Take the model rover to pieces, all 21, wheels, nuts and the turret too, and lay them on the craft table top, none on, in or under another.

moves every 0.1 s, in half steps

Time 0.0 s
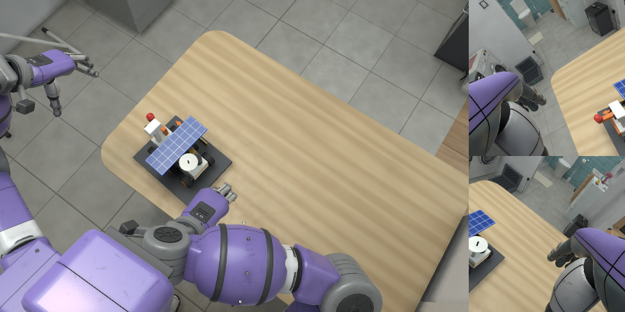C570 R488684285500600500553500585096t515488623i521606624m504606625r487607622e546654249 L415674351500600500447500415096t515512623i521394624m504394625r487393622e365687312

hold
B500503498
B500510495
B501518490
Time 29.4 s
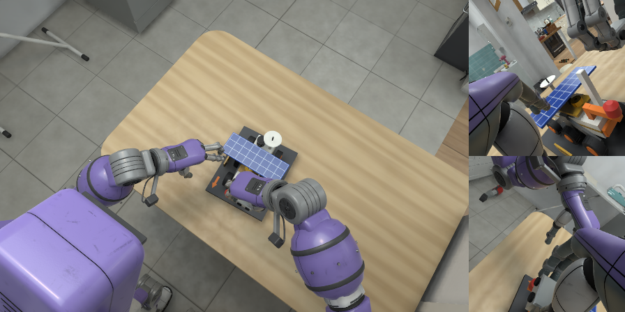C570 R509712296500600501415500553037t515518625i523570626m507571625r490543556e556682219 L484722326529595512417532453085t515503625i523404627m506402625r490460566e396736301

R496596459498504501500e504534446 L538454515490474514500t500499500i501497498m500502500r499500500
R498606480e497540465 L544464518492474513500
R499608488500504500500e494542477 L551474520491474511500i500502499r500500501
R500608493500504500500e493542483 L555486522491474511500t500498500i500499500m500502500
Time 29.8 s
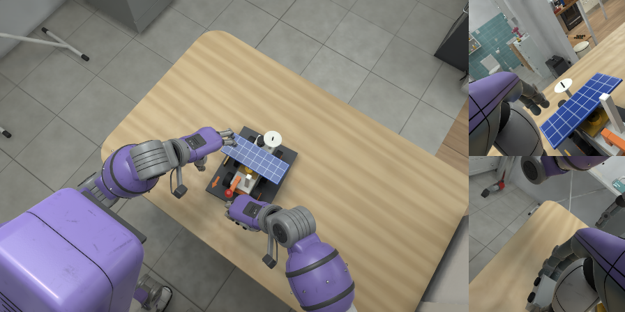C570 R508734290500600500417500556037t515518625i523570626m507571625r490543556e556690211 L493714330518598509426520436084t515502625i524402625m506404625r490460566e417728309

R500604493500504500500 L557496521492476513500t500501500i500502500m500500499e561452528
R499592496 L558500523492476513500m500499500e544440538
R500576497500502500500 L554504525491474511500m500499500e541438534
R500554497 L547518521491474511500e537452521
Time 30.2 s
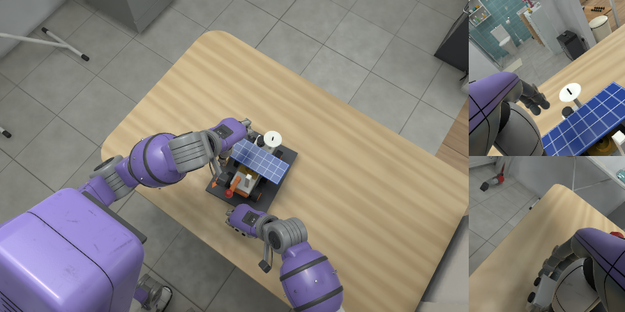C570 R508754289500600500418500557037t515518625i523570626m507571625r490543556e554697209 L505714334507600505438508422084t515503625i524404625m506403625r490460566e429716315

R499534498 L539528517493476510500e531464512
R497520500 L524534510495482506500e511478509
R500512500t501511498i500495498m499495498 L508536504498490504500e496490508
R501504502t500504500i500498500m500498500 L501522502498496501500e492498506
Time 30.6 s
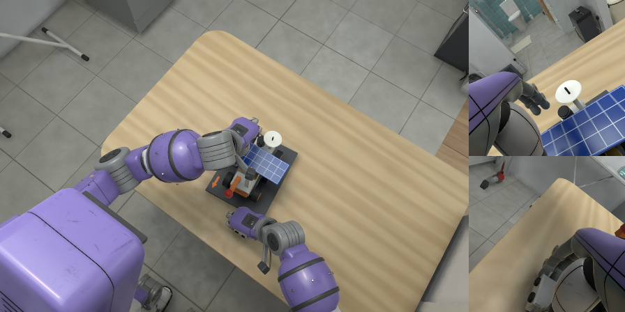C570 R508759289500600500418500558037t515518625i524570626m506571625r490543556e553700209 L510721337500600501450501414084t515503625i524404625m506404625r490460566e432711317

R500502500498500501500t500499500i500501500m500501500
Rt500499500i500501500m500501500 L500500500
Rt500498500i500502500m500502500
Rt500498500i500503500m500503500
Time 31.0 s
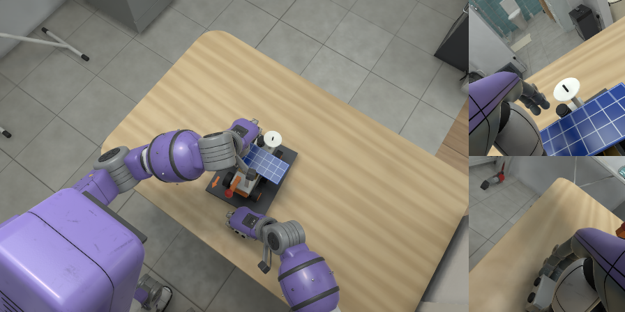C570 R508759289499600499418500558041t515516625i524572626m506572626r490543556e553700209 L510722337500600501450500414084t515503625i524404625m506404625r490460566e432711318

Rt500495500i500507500m500506500r500499502
Rt500491500i500512500m500511500r500499505
Ri500511500m500510500r500497506
R500492500t500497500r500498506 L498508501499500498500
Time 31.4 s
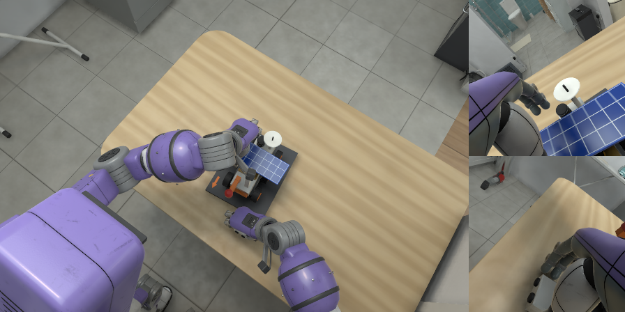C570 R508759289499600499418500558060t515508625i524583626m506583626r490541560e553700209 L510722337500600501450501414084t515503625i524404625m506404625r490460566e432711318

R500478500i500502499r500499505 L498524501498498497500
R501462502 L498532501497498495500
R501446502r500500502 L498530501498498494500
R500442500 L498524501
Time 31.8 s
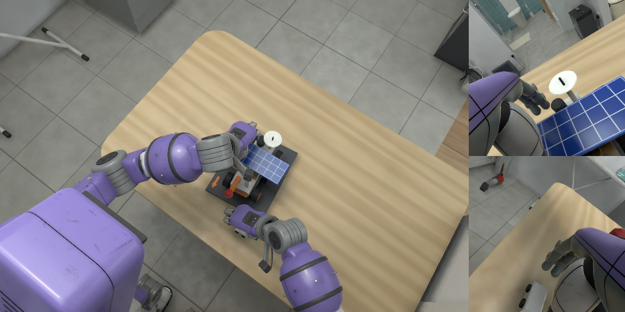C570 R508752289499600499418500558062t515508625i524585625m506585626r490540565e554697209 L510727337503600499451501413084t515503625i524404625m506404625r490460566e429715316

R500452500r500500501 L500516500
R502468499 L500510500t500496500i500505500m500505500
R503484500 L503504500501500502500t500490500i500511500m500511500
R500496500 Lt500489500i500512500m500512500
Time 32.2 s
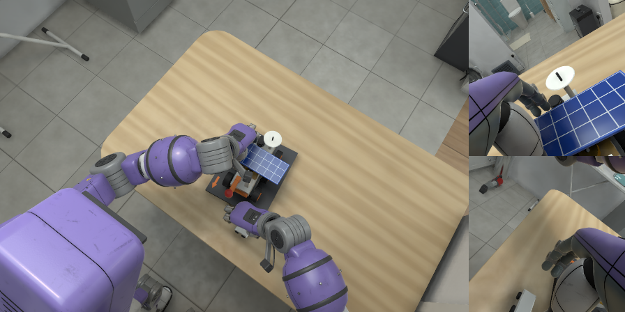C570 R509744289499600499418500558062t515508625i524585625m506585626r490540566e555694209 L510730337504600499451501413079t515501625i524407625m506406625r490460566e428716316

L500498500501500502500t500490500i500512500m500512500
L500500500502500503500t500490500i500510500m500510500
Lt500498500i500501500m500501500
L502500499500500503500t500490500i499502500m500502499r500500498
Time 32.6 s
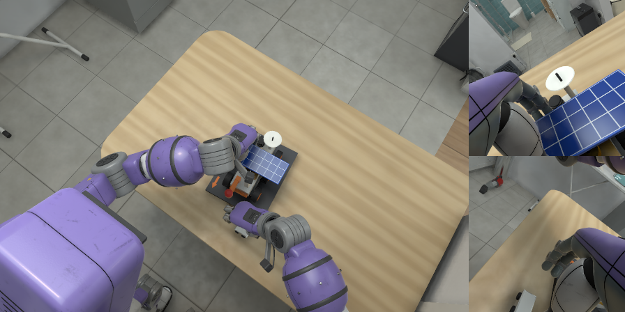C570 R508744289499600499418500558062t515508625i524585625m506585626r490540566e555694209 L510730337502600500451501413062t516494625i524417626m506417626r490460566e429715316

L499500498500500503500t500483499i499505500m500505499r500500497
L499498498502500503500t500482499i499508500m500507499r500500497
L500492500501500502500t500482498i500510499m500509498r500500497
L500486500m500510498r500500497
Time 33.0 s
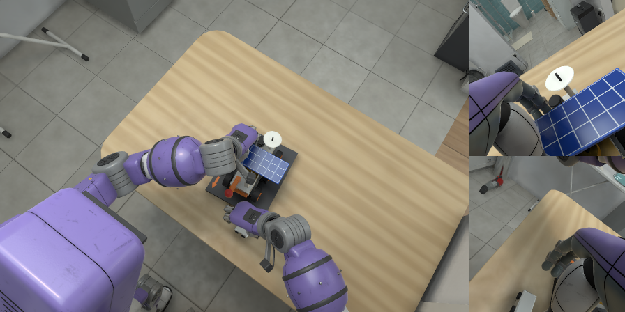C570 R508744289499600499418500558062t515508625i524585625m506585626r490540566e555694209 L510729337500600501451501413061t515492625i523416626m506415626r490460563e430715316

L500480500r500500497e501482512
L500474500r500500497e501472519
L498464501e502468520
L500466500r500499497e506476513
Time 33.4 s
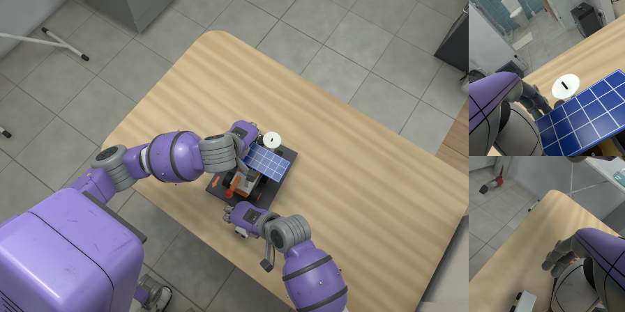C570 R508744289499600499418500558062t515508625i524585625m506585626r490540566e555694209 L510724337500600501451501413061t515492624i524417625m507416625r490460559e430710319

L500480500
hold
Lt501482499r500499499
hold
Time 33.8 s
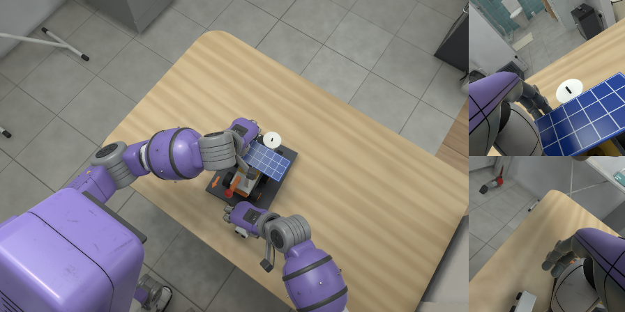C570 R508744289499600499418500558062t515508625i524585625m506585626r490540566e555694209 L510721337500600501451501413061t515492624i524417625m507416625r490458557e431708320

R501492502501506504500t500503499i500494500m500495499 L497492502
R506476505499516513500t500509499i500489500m500489499 L492474506498500497500r500499499
R510466510499526520500t500511500i500488500m500488500 L474466518495500493500
R511462512499530523500t500511500i500488500m500488500 L446474538494500487500
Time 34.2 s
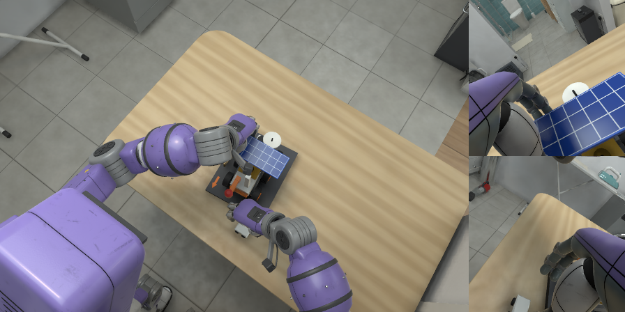C570 R509741290493600499423495564049t515514624i524578625m506578625r490540566e556693206 L508718338502600499451500413061t515493624i524417625m507416625r490457556e429707321

R515462514497530524500t500510500i500493500m500494500 L425486553491500484500
R515464518499528523500t500508500i500496500m500495500 L416492557490502483500
R518470522500528524500t500503500i500497500m500497500 L414498558490502483500
R519472523500530524500i500500501m500500501 L417502559488500484500e405510504
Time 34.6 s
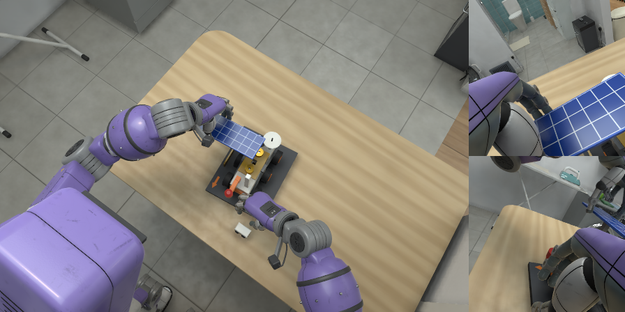C570 R512732294473596502444482581027t515526624i524568625m506568625r490540566e556693203 L490715350515599492450501413061t515493624i524417625m507416625r490457556e410711324

R520476525499530523500t500504499i500497500m500498500r500500499 L417506559488500484500t502481499m499509499
R522478528499530523500t500501500i500499500m500499500r500499500 L413512561490500483500
R524482530499528523500t500504499i500497499m500497499r500500499e500498497 L418528558490500483500
R524486530499528523500t500500501i499500500m500499500r500500501e500498497 L425544553491500484500
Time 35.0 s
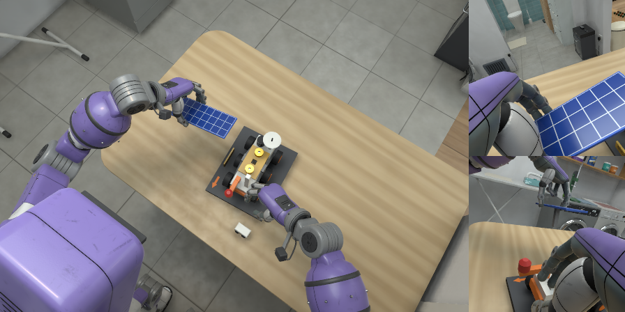C570 R515727299460591508464476590024t515527624i524566625m506567625r490540566e556693202 L475717361526596486450500413061t516492624i524417625m506416625r490457556e391714322

R525490532500530524500i500501500e500502500 L436564545491500484500
R525492532500530524500i500501500m500501500 L455584530490500483500
R526496533499530523500 L474596518490500483500
R526498533499530523500 L482600513490500483500
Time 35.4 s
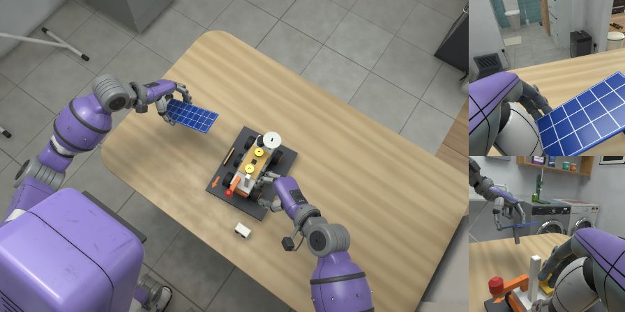C570 R521725308446582519492472596024t515527625i524567625m506566625r490540566e556693202 L463734370539589478450500414061t516493625i524417625m506416625r490457556e380720314

R526502533499530523500 L489594508490500485500
R525502532499530523500 L491576504493498490500
R525502532500530524500 L494556502497498492500
R523502533500530524500 L500538500
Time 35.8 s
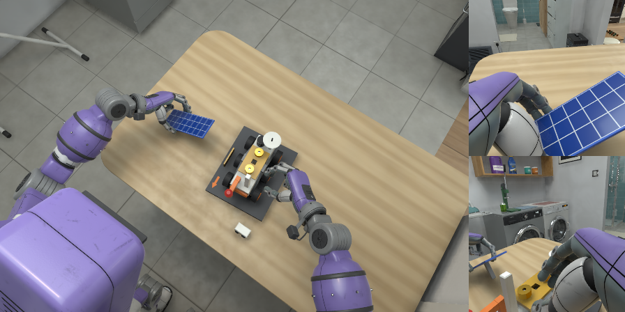C570 R526724315438571532519474595024t515527625i524567625m506566625r490540566e555696203 L461751371547584473450500413061t516493625i524417625m506416625r490457556e378726307

R523504533499530523500 L503522500
R523506533499530523500 L500514500
R525504532501530522500 L500508500t500490500i499505500m500505500
R525504532499530523500 L500502500501500502500t500499500i500501500m500501500
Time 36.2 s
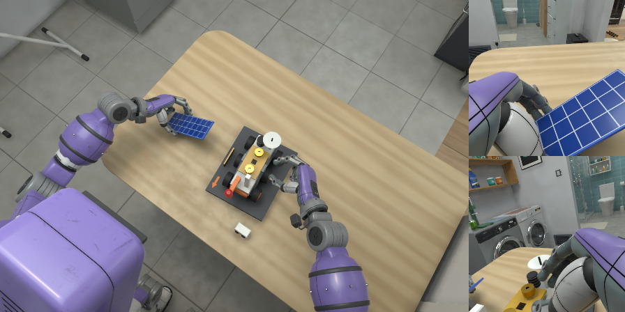C570 R531725323435560545543480588024t515527625i524567625m506567625r490540566e555696205 L461754371547584473450500413061t516493625i524417625m506416625r490457556e379727306

R525504532499530523500e504484519 Lt500501500i500499500m500499500
R523506533499530523500 Lt500501500i500498500m500498500
R517510532499530523500 Lt500501500i500498500m500498500
R513518532498530526500 Lt500502500i500497500m500497500
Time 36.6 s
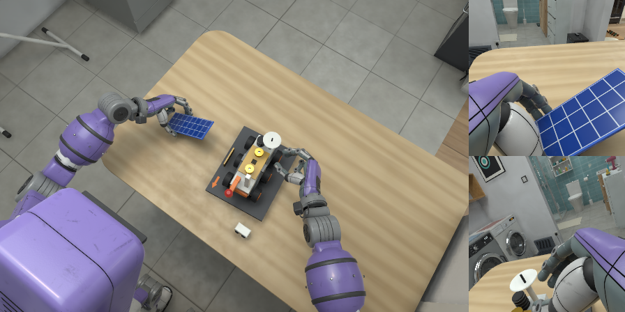C570 R535726330436550559563490577024t515527625i524567625m506567625r490540566e554697209 L461754371547584473450500413065t516495624i524415625m506414626r490457556e379727307

R507522531501528522500 Lt500507500i500491500m500492500r500501503
R495522531500522517500 Lt500508500i500490500m500490500r500502506
R487518524500516510500 Lr500502508
R492508513 Lt500502500
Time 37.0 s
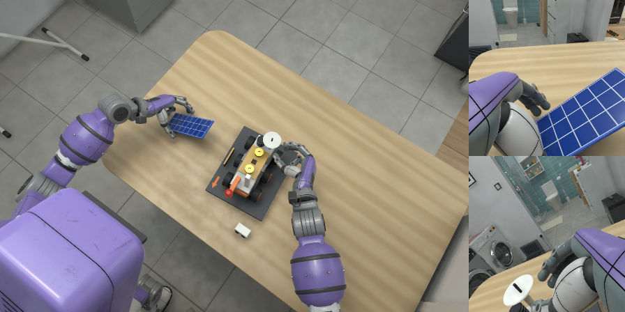C570 R535730337441542569575499566024t515527625i524567625m506567625r490540566e548711213 L461754371547584473450500413083t516503624i524405625m506405626r490459561e379727307

Lr500501504
hold
Lr500500502
L497492502
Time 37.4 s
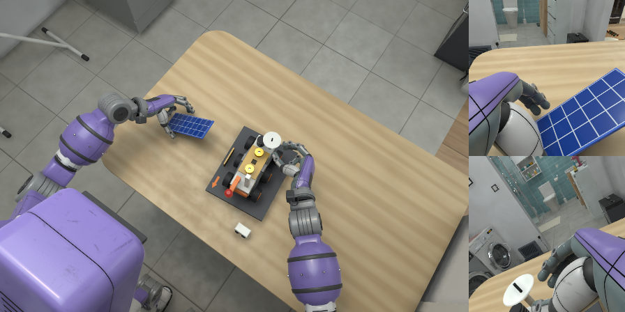C570 R535730337441542569576499565024t515527625i524567625m506567625r490540566e547712213 L461754371547584473450500413084t515503625i524404625m506404626r490460566e379727307

L491474504499500498500
L489450505497500495500t500495500i500505500m500505500
L491428504493500490500t500490500i500511500m500510500
L496412498491500484500t499489500i500512500m500512500
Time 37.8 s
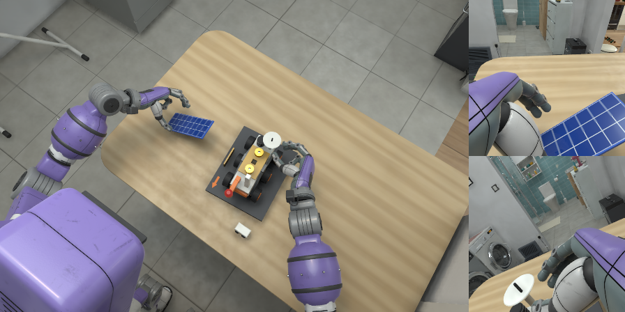C570 R535730337441542569576499565024t515527625i524567625m506567625r490540566e547712213 L460742372551581471450500413070t516496625i524412625m506411626r490460566e377724309

L503406490489500481500t499489500i500512500m500512500
L515410480489500481500t500489500i500512500m500512500
L529422465490500483500t500490500i500512500m500512500
L540438450490500483500t500491500i500511500m500512500
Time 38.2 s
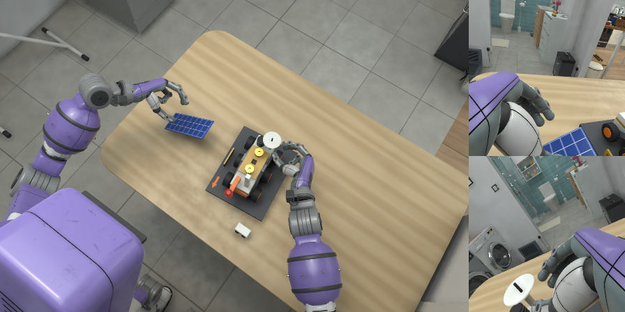C570 R535730337441542569576499565024t515527625i524567625m506567625r490540566e547712213 L464723365562571465451501413042t515483625i524427625m506426626r490460566e377722311

L553454436489500481500t500491500i500505500m500506500
L558472430489500481500t500500499m500501500
L563484426489500481500t501494499i499505499m500504499r500500499
L563494423489502481500t500497500i500501500m500502500r500501500
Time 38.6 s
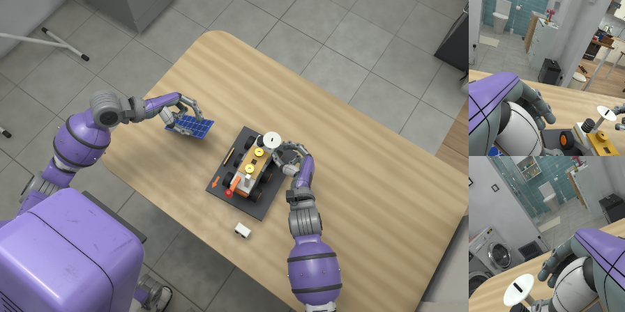C570 R535730337441542569576499565024t515527625i524567625m506567625r490540566e547712213 L477717350571559460451500413030t515477624i523433625m506432625r490460566e381728307

L563500423489502481500t500496500i500502500m500503499r500500499
L563504423489500481500t500501500i500499500m500499500r500500501
L563506426489500481500t500499500i500499500
L563512426489500481500
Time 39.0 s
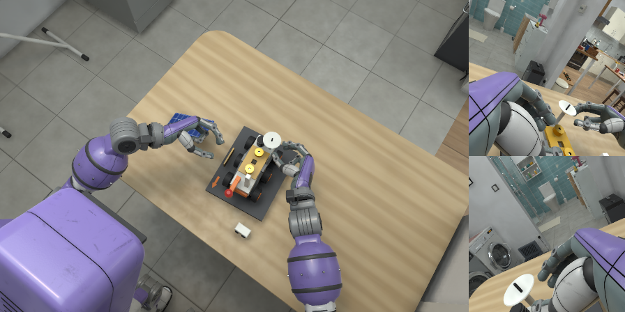C570 R535730337441542569576499565024t515527625i524567625m506567625r490540566e547712213 L491718334578545456450500413028t515476624i524432625m506432625r490460566e388736299

L559520431490500483500
L556524441492500486500
L546522458496500491500
L530516476497500495500
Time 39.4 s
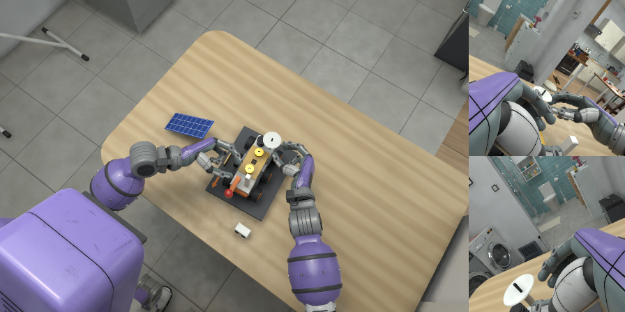C570 R535730337441542569576499565024t515527625i524567625m506567625r490540566e547712213 L502722322581535454451501413028t515474624i524432625m506432625r490460567e395743288

L513508491
L503502498
hold
hold
R490508514497500500500 L514508492498500497500
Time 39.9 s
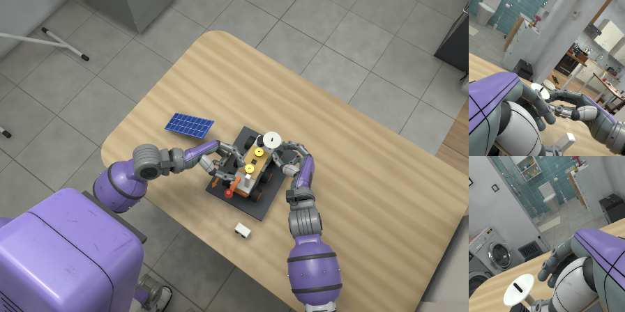C570 R535730337441542569576499565024t515527625i524567625m506567625r490540566e547712213 L503722322582534454451500413028t515474624i524432625m506432625r490460567e396743287

R478514528495500496500 L527516483497500492500
R476516529495500496500 L528516485
R482512520496500498500 L522510487498500497500
R488508511 L516506491
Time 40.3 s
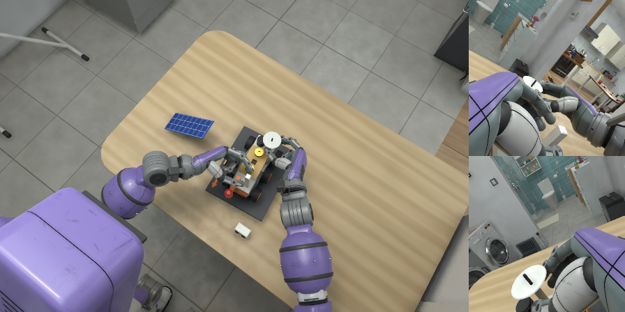C570 R530733343442546568576500565024t515527625i524567625m506567625r490540566e544714219 L509725318583530453450500413028t515474624i524432625m506432625r490460567e400745284

R493506507t500505499i500498500m500498500 L511504495t500498500i500502500m500502500
R496504505t500507499i500496500m500496500 L505500497501500502500t500496500i500504500m500505500
R498502501503500500500i500496500m500496500 Lt500496500i500504500
R500500500t500504500i500496500m500495500 L502500499502500503500t499496500i500505500m500505500
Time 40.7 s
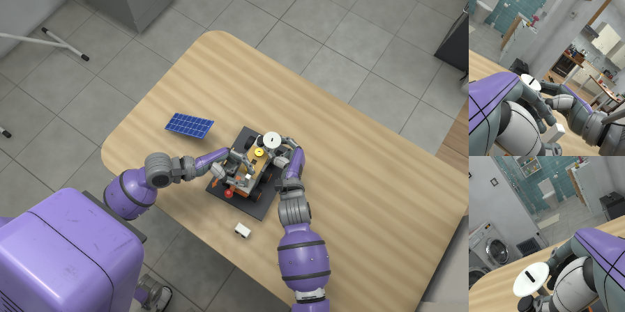C570 R529734344442545568576500565015t515533624i524563625m506563625r490540566e543715220 L510725318583531453451501413021t516471624i524435625m506436625r490460567e401745283

R500500500502500503500t500503500i500496500m500495500 Lt499496500i500505500m500505500
R500500500502500503500t500503500i500496500m500495500 L500498500501500502500i500505500m500505500
Rt500503500i500496500m500495500 L498500501501500502500t500496500i500505500m500505500
R502500499503500500500t500499500i499500500m500499500 L500500500502500503500t500496500i500505500m500504500
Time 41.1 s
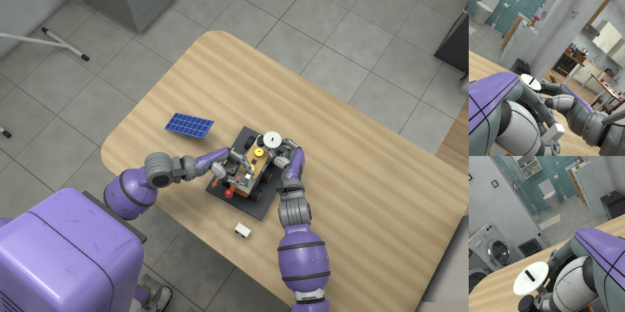C570 R529734343441543568576500565007t515536624i524559625m506558625r490540566e543716220 L510725318582533454451501413011t515467624i524441625m506441625r490460567e401745283

Rt500505498i499498499m500498499r500500499 L500500500t500496500
R501494502501500502500t501511496i499496498m499496497r500500497 L500494500t501496499i500502499m500502499r500500499
R500486500t501514495i500495498m499495497 L500486500t501490496i499503498m500504497r500500497
R500476500t501512496r500500497 L500476500t502486494i499505497m500506496
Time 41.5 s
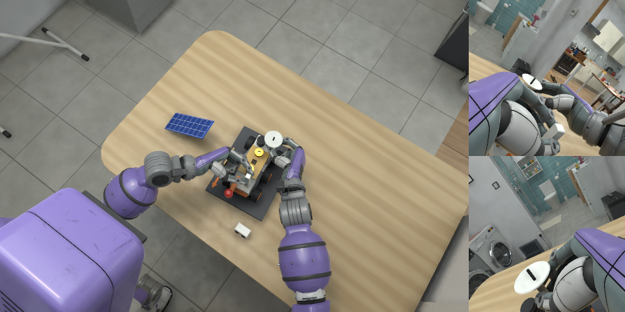C570 R530732343441542569576500565005t515538623i523558625m506557624r490540564e543715219 L510723318582534454451501413008t515466624i524442625m506442625r490460565e402745284

R502470499i499495498m500495498r500500497 L500470500t501487495r500500497
R500478500r500500497 L500478500i499507498m499507497r500500497
Rr500500497 Lr500500497e509502496
Lr500500497
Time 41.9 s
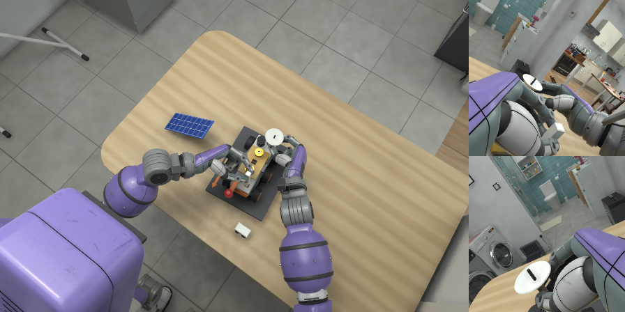C570 R530728343441542569576500565005t515538623i523558624m506557625r490540560e544714219 L510720318582534454450501413007t515465623i524443625m506443625r490460561e404744285

Rr500501497
R503500500 L500496500501500502500r500499497
R516500498495500493500 L497478502502498506500
R532500497487498485500r500501498 L492452503505500511500
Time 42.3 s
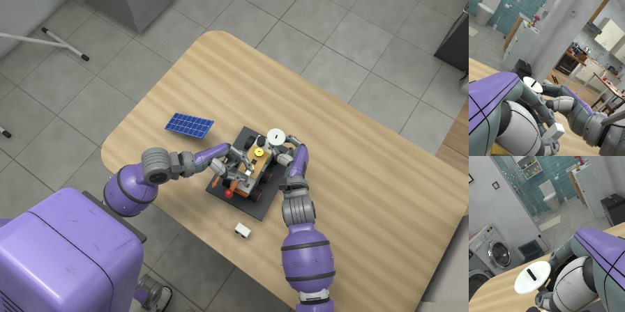C570 R532728343442546568576499565005t515538623i523558624m506557625r490541558e544713220 L510717318581537455451500413007t515465623i524443625m506443625r490459558e405744286

R542504497481496479500 L486424508511500519500r500499498
R546510499477494475500e526442516 L476410515516500526500
R543514499474494474500r500501499 L455418527515500528500
R543516499473494472500 L433434537516500530500
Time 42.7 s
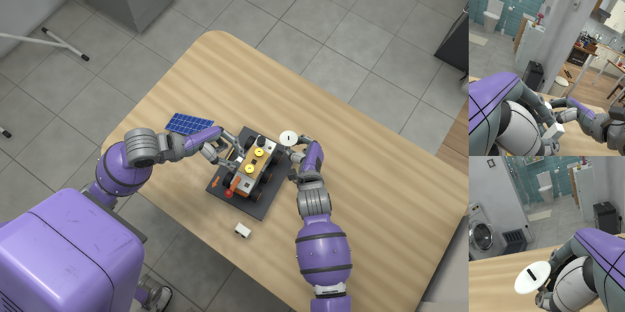C570 R541731343449564558573497568004t515538623i523558624m506557625r490542556e550702223 L504701321574554459451501413007t515465623i524443625m506443625r490458556e410734302

R539520500473494472500 L419458545517502532500
R542518500475494471500 L414468551519502531500
R543520499475494471500 L412480552517502532500
R542522500475494471500 L410488553517500532500
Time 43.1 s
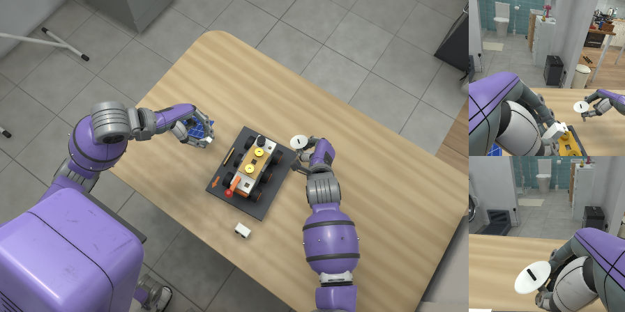C570 R551737342463584540569496573004t515538623i523558624m506557625r490543555e550696228 L483695333557576468451501413007t515465623i524443625m506443625r490458556e402722317

R540522501476494473500 L410494553517500532500e429444538
R539524500474494474500 L410500553517502532500e414442531
R539524500473494472500 L411510551516502530500e414450517
R537526501475494471500 L414522548516500530500e409452503
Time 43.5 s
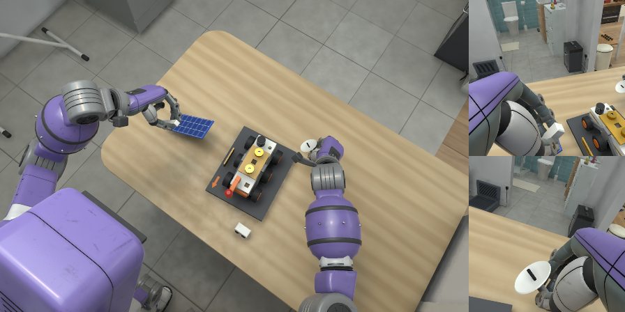C570 R560742341480596521564497577004t515538623i523558624m506557625r490543555e548692236 L463697345538590479450500413007t515465623i524443625m506443625r490458556e385711323

R537528501475494471500 L417538546517500532500e411460492
R537530501475496471500 L425552543517500532500
R536530502476496473500 L442570536516500530500
R534534500476494473500 L453586531517500532500
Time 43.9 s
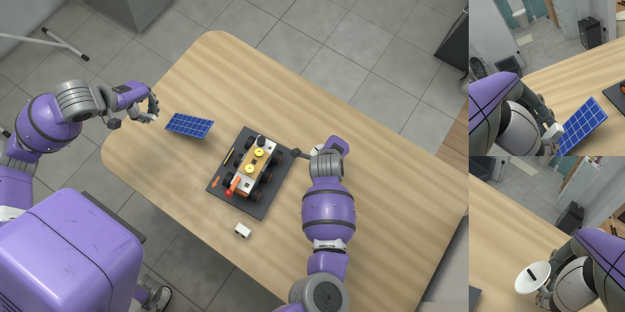C570 R569749340500600502560498580004t515538623i523558624m506557625r490543555e543690245 L447710354516598491450500413007t515465623i524443625m506443625r490458556e370705320

R530538501476494473500 L468598520519500531500
R524538503477496475500 L483602510519500531500
R516530501487498485500 L491602504518500529500
R509524499495498493500 L494606502516500530500
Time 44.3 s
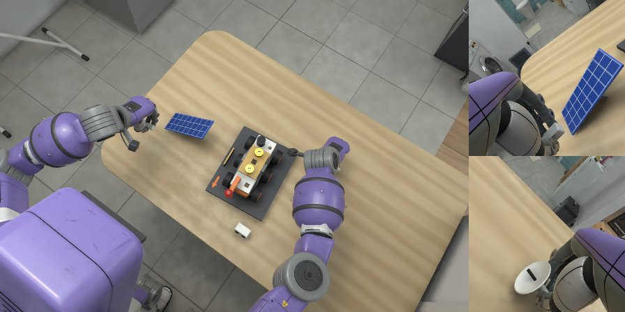C570 R574756340514598489558501581004t515538623i523558624m506557625r490543555e536691254 L442732357493600504450500413007t515465623i524443625m506443625r490458556e365709315

R506518498 L497606500516500530500
R503512500t501508497i500496499m500496498 L498606501518500529500
R500506500501500502500t500503499i500499499m500499499 L498594501516500526500
Rt500499500i500501500m500501500 L499574498512500521500
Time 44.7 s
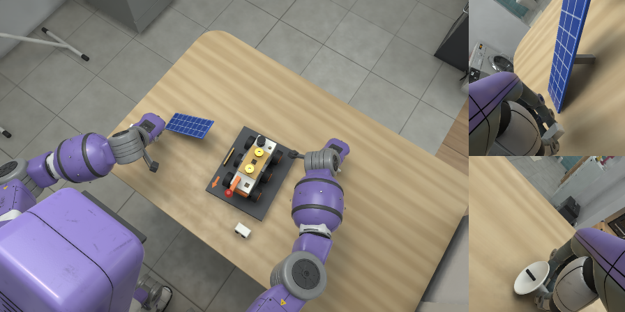C570 R574759340514599490558500582006t515537623i523559624m506558624r490543555e535693254 L441753358473595515450500413007t515465623i524443625m506443625r490458556e369717311

Rt500499500m500501500 L499548498
R500500500501500502500t500498500i500502500m500502500 L498532501502500503500
Rt500498500i500502500m500503500 L498520501
Rt500494500i500506500m500507500r500499502 L500512500t501491498i498505498m500505498r500499500
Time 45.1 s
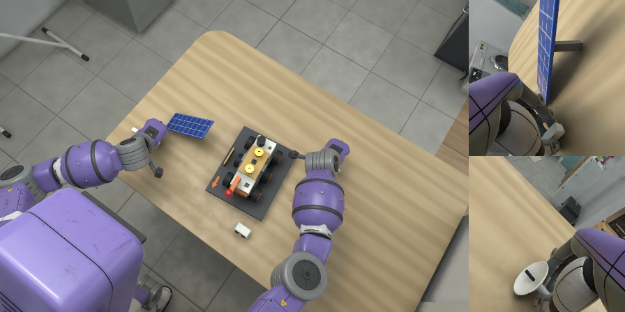C570 R574759340513599490558500582011t515535624i523561624m506560624r490543555e535693254 L441759358470594517450500413007t515465623i524443625m506443625r490458556e370720309

Rt500490501i500508501m500509501r500499505 Lt500497499i499502499m500502499
Rr500497506 L501502502501500502500t500501500i500499500m500499500r500501500
Rr500498506 Li501498500m500498500r500501500
Rt500497500m500502500r500499505 Lt500501500i501497500m500498500
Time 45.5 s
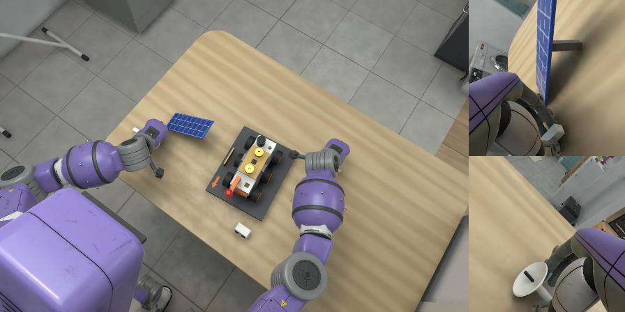C570 R574759340513599490558500582028t515526625i523568625m506568625r490540563e535693254 L441760358469594518450500413011t515467624i524442625m506441625r490458556e370720309

Ri500501500r500500504 Lt500502500m500498500
Lt500506500i500491501m500493500r500500502
Lt500507500i500489501m500492500r500501505
R502490499 L503494498499500498500t501505500i500488500r500501505
